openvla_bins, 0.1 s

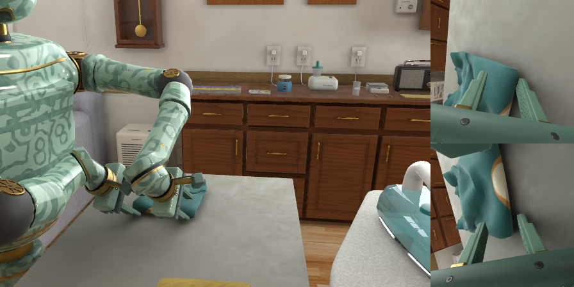R -198 151 988, 47 48 74, -16 87 -46, 45. L -73 157 967, 33 45 83, -15 89 -43, 44. Base. Camera 487, 0 -95 -31

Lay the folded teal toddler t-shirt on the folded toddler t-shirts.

129 127 130 129 128 128 104 128 128 130 128 128 128 103 128 128 128
